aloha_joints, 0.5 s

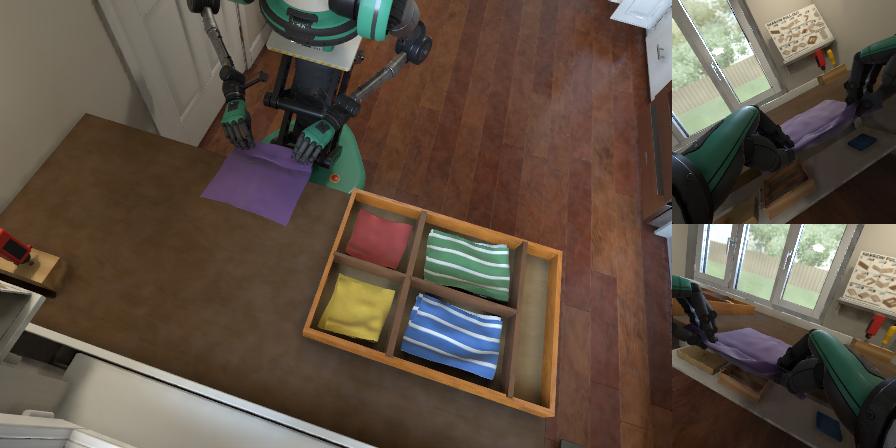R joints -20 41 -23 132 -32 -17 74, 386 -74 757, 45 49 -75, 82 11 56, 0, tips 15 37 125, 22 49 125, 5 49 126, -12 47 122, -27 49 109. L joints -31 19 -16 134 0 -12 16, 379 74 760, 53 -37 -76, -77 15 -62, 0, tips 15 -34 125, 22 -48 125, 4 -49 126, -12 -47 121, -28 -49 109. Torso joints 189. Base. Camera 1098 355 1764, -47 -8 -88, -30 95 7
[-0.534, 0.340, -0.274, 2.340, -0.005, -0.216, 0.280, 0.00, 0.015, -0.034, 0.125, 0.022, -0.048, 0.125, 0.004, -0.049, 0.126, -0.012, -0.047, 0.121, -0.028, -0.049, 0.109, -0.350, 0.717, -0.409, 2.312, -0.567, -0.294, 1.297, 0.00, 0.015, 0.037, 0.125, 0.022, 0.049, 0.125, 0.005, 0.049, 0.126, -0.012, 0.047, 0.122, -0.027, 0.049, 0.109, 0.189, 0.000, 0.000, 0.000]

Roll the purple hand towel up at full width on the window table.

[-0.483, 0.362, -0.273, 2.389, 0.047, -0.405, 0.313, 0.00, 0.015, -0.044, 0.122, 0.021, -0.044, 0.123, 0.004, -0.044, 0.124, -0.012, -0.047, 0.121, -0.028, -0.049, 0.109, -0.231, 0.848, -0.493, 2.349, -0.424, -0.437, 1.328, 0.00, 0.016, 0.052, 0.120, 0.021, 0.041, 0.122, 0.004, 0.044, 0.123, -0.012, 0.048, 0.122, -0.027, 0.050, 0.109, 0.190, 0.000, 0.000, 0.000]
